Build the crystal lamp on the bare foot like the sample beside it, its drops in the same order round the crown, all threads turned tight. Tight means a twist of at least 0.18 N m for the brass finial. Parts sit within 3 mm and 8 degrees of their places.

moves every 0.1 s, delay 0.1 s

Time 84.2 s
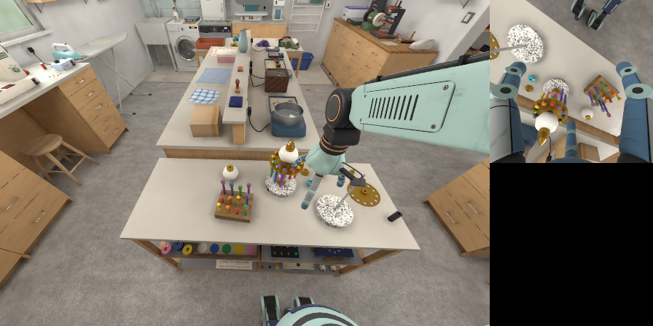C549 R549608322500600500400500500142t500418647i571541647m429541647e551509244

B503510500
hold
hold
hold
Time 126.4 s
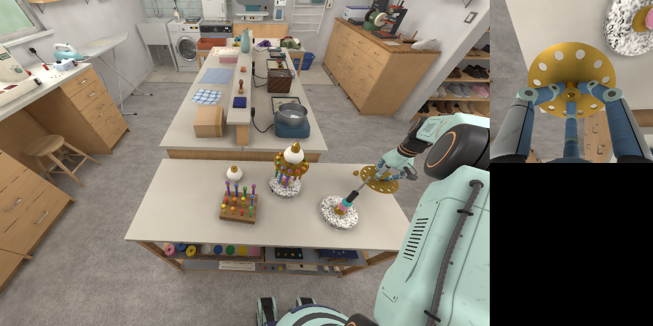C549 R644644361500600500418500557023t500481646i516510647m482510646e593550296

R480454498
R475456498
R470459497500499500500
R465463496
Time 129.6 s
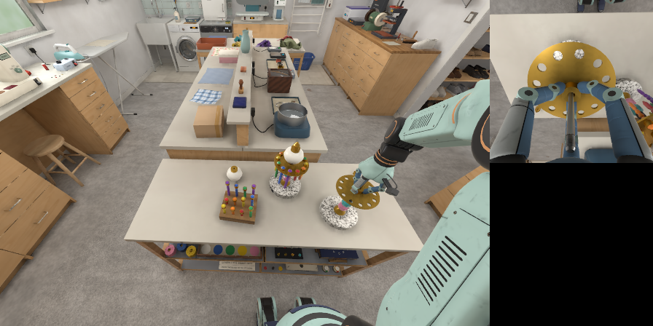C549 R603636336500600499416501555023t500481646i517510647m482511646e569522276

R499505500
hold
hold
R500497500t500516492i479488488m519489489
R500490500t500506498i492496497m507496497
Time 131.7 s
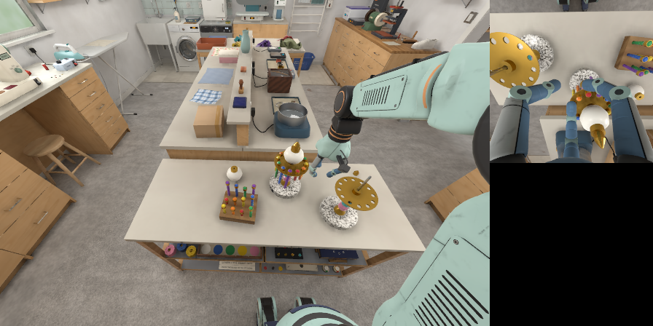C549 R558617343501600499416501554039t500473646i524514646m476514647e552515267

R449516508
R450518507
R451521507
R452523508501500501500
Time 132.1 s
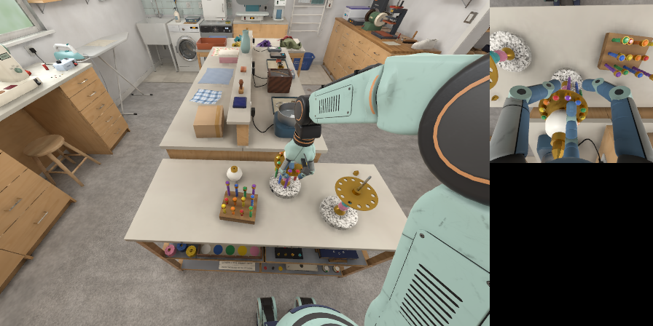C549 R538624345501600499416501555039t500473646i524514646m476514647e548518271

R454526507
R457529506
R462531506
R467532505
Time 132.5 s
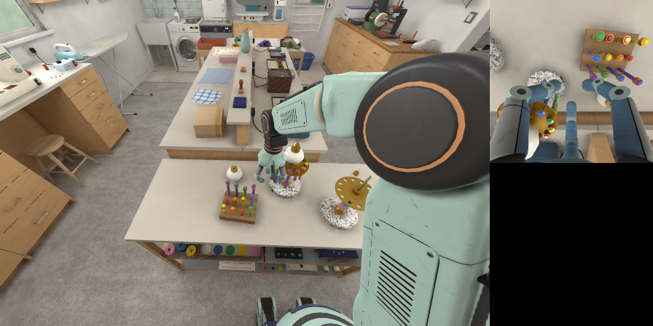C549 R516637348501600499416501555039t500473646i524514646m476514647e538525283

R478526503
R489518502501500501500
R497509500
hold
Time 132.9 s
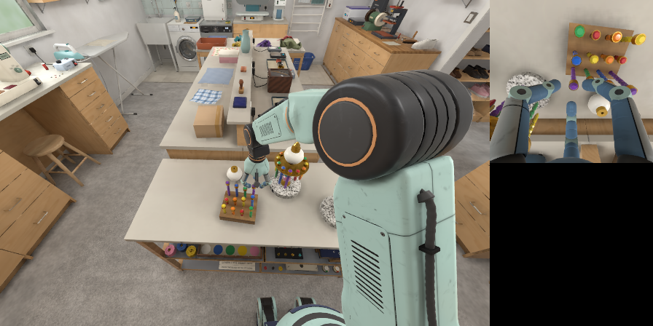C549 R508647350500600500416500555039t500473646i524514646m476514647e534530287

hold
hold
R499505501t500505500i496498500m504497500
R498510502
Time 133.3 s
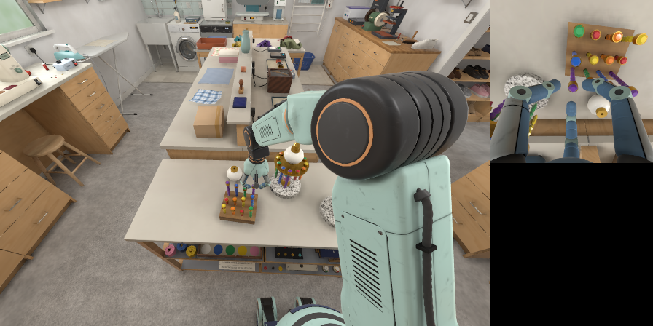C549 R508647350500600500416500555039t500473646i524514646m476514647e534530287

R498511502t500505500i496498500m504497500
R499509501t500505500i496498500m505498500
R500506500t500504500i496498500m505498500
R500503500t500505500i496497500m505498500
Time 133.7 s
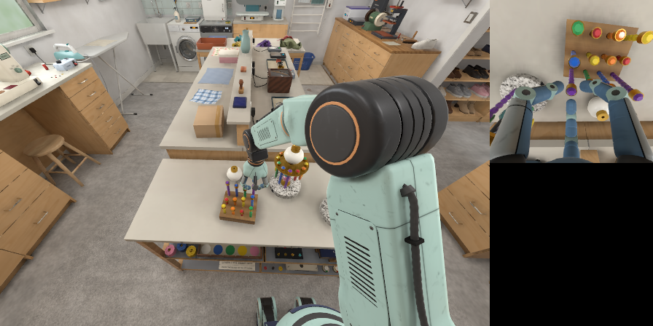C549 R507651350500600500416500555028t500479646i520512647m481511647e533532290

Rt500505500i496497500m505497500
Rt500505500i496497500m504497500
Rt500505500i496498500m505497500
Rt500501500i499500500m501499500
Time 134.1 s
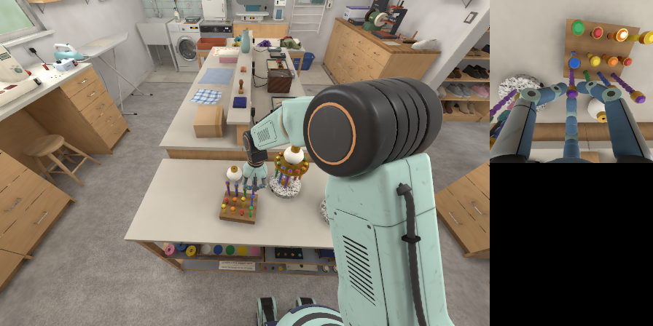C549 R507652350500600500416500555017t500485647i516509647m486508647e533532290

Rt500503498i495497497m505497497
R500499500t500506496i491495495m509494494
R500491500t500509496i489493494m512493493
R501481500t500508496m511494494
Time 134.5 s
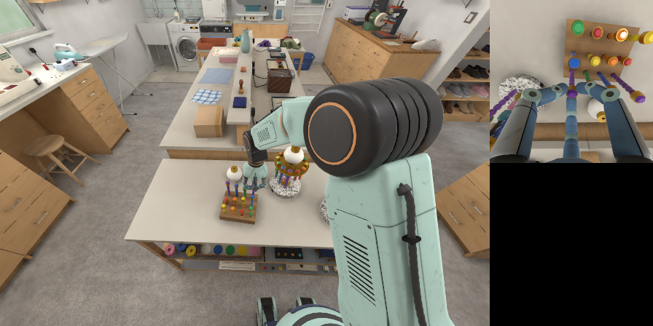C549 R507651350500600500416500555014t500486646i514508646m487507646e533531289

R502471498
R506464496
R516464488
R526468480
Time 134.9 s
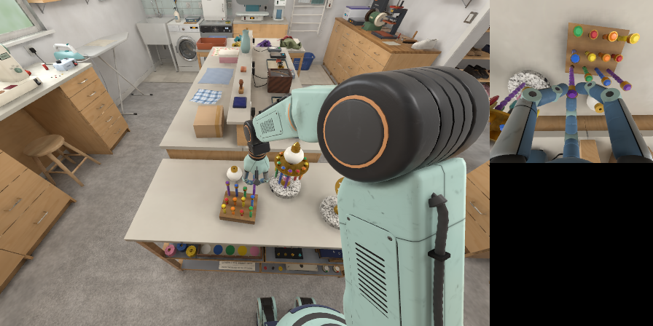C549 R509640349500600500416500555014t500486646i514508646m487507646e535527284

R533470475
R536472473
R538474474
R539475475
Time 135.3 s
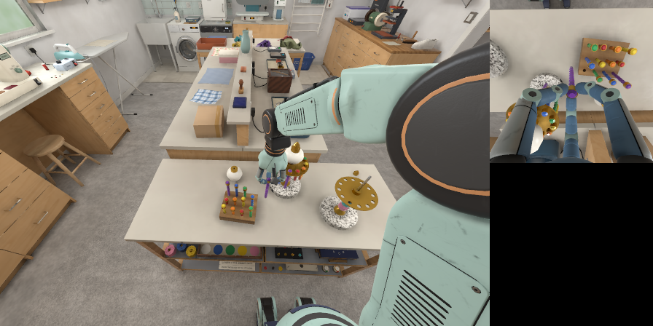C549 R522627339499600501416499555014t500486646i514508646m487507646e543517269

R541474477
R542473480
R544473483
R545473486
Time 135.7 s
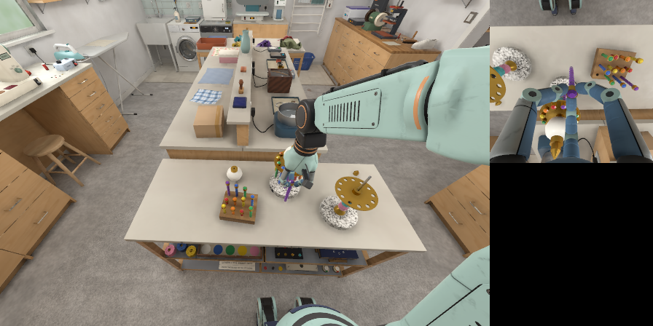C549 R539615330499600501416499555014t500486646i514508646m487507646e550511254

R545473489
R545474491
R547476493
R550479496
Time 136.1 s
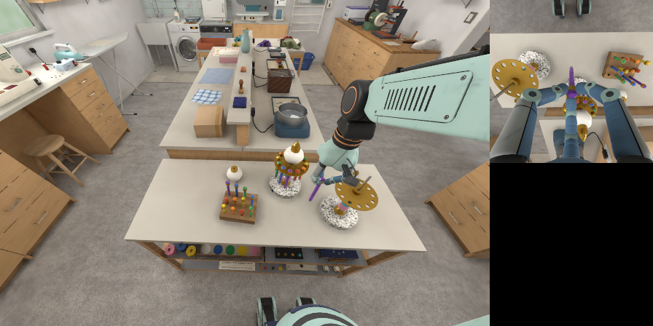C549 R558604324499600501416499554014t500486646i514508646m487507646e551509244

R551484500
R553490503
R554496506
R554501508
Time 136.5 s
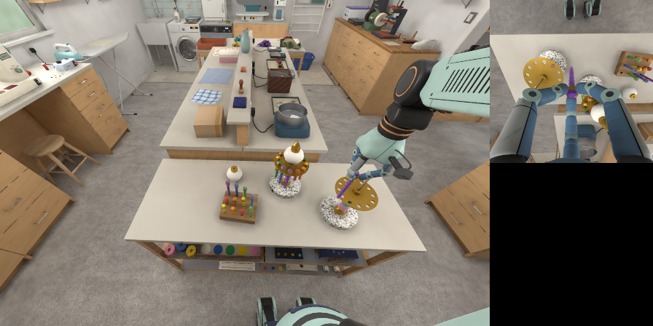C549 R580597324499600501416499554014t500486646i514508646m487507646e552509245

R553505510
R553508512
R549511513
R544512513
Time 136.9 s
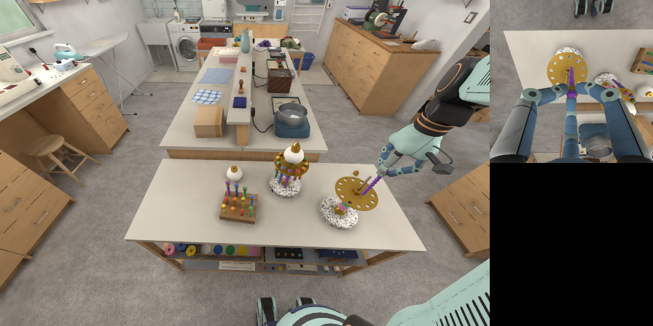C549 R603598328499600500416499555014t500486646i514508646m487507646e560512256

R532510510
R521507507
R510504503
R503502501500500499500
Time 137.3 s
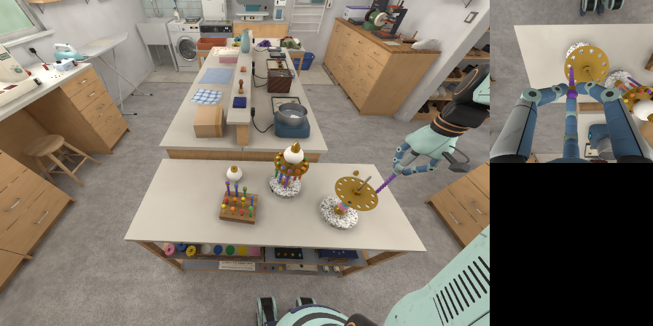C549 R617602332499600500416499555014t500486646i514508646m487507646e568516265

R500500500
hold
hold
hold
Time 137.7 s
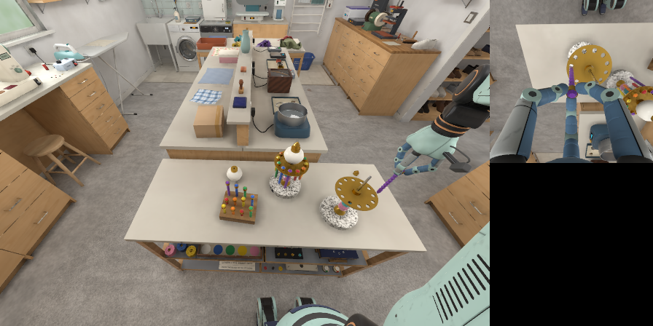C549 R618602332500600500416500555014t500486646i514508646m487507646e568516265

R501506501500498500500t500506498i492494496m509496496
R501512502500495501500t500505498i494495497m508497497
R501515503500495501500t500504498i495496497m507498497
R501515502t500504498m506498497
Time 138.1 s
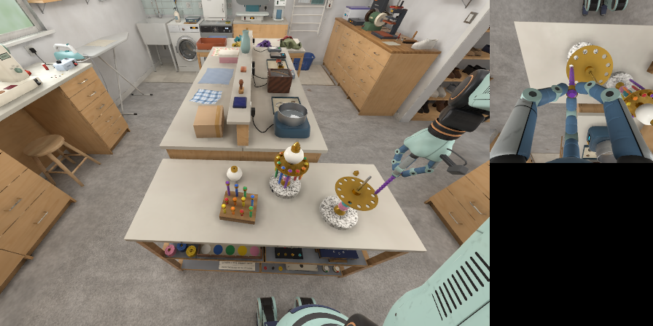C549 R618607333499600500413499550014t500486646i515508646m488508647e569517267

R500516500500499501500i495497497m505498497
R500517500t500503499i495497498m504498498
R500524500i496497498
R500533500
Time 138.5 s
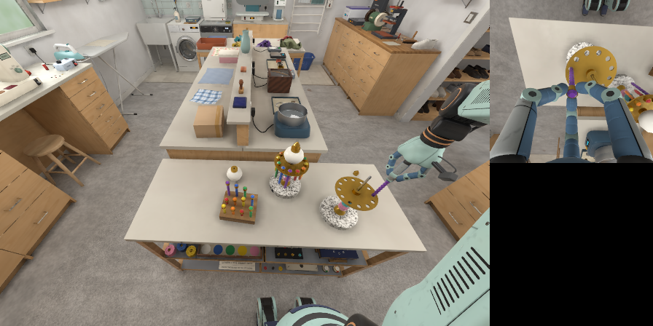C549 R618613333498600500413498549015t500485646i515508646m487508646e570518268

R500539500m504498498
R500540500
R500536499i496498498
R500528499
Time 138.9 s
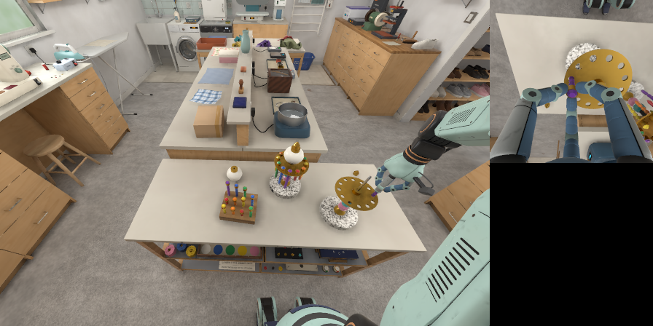C549 R618632333498600500413498549015t500485646i515508646m487508646e575523275

R499520498m503498498
R499513498
R500506499
hold
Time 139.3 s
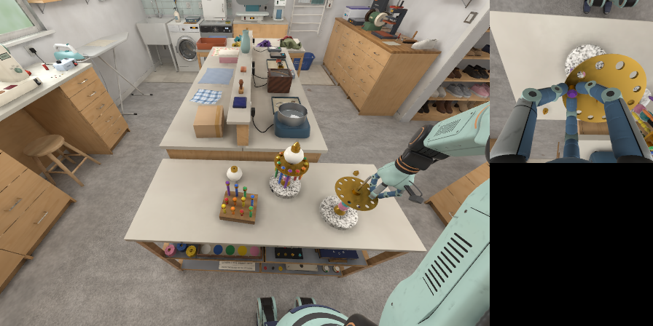C549 R618638332498600500413498549015t500485646i515508646m487508646e576524277

hold
hold
R500495500t500501499i498499499m502499499
R500489500t500499500i500499500m501500500
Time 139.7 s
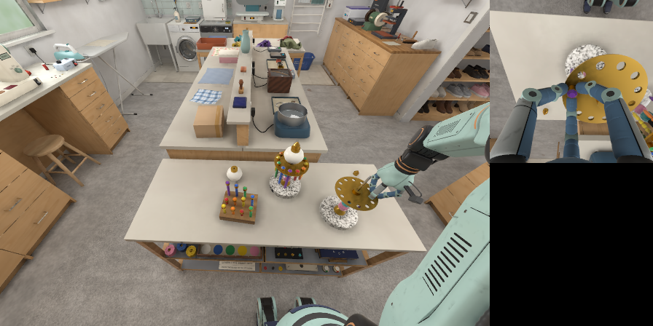C549 R618638332498600500413498549015t500485646i515508646m487508646e576524277

R500478500500501500500t500498500i502501500m498501500
R500466500500502500500t500496500i504502500m496502500
R500455500500503500500t500490500i508505500m492505500
R499450500500504500500t500492500i505504500m493504500
